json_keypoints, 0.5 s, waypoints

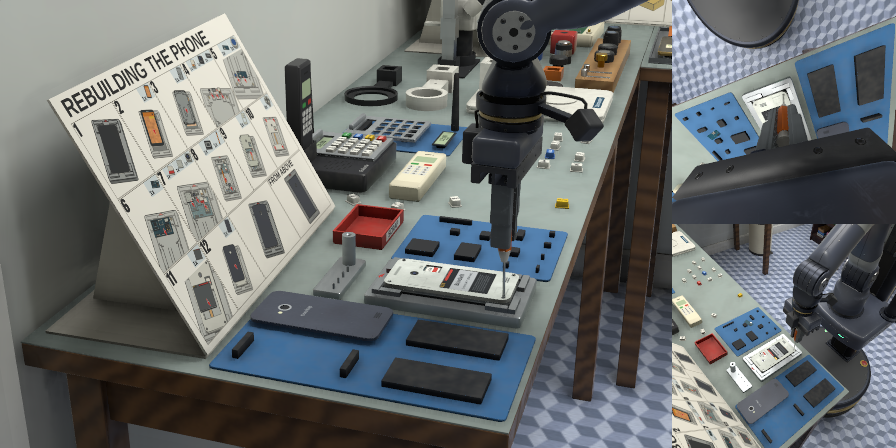R 432 59 97, 0 0 -100, 6 100 0, 13. Base. Camera 254 1055 537, 32 -86 -39, -94 -34 -2
{"arm": {"points": [431.6, 59.0, 217.4, 430.5, 42.2, 97.4, 432.7, 75.6, 97.4]}, "base": [0.0, 0.0, 0.000]}

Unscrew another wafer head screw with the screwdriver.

{"arm": {"points": [431.6, 59.0, 221.4, 428.2, 49.5, 101.4, 435.0, 68.3, 101.4]}, "base": [-0.2, 0.2, 0.000]}
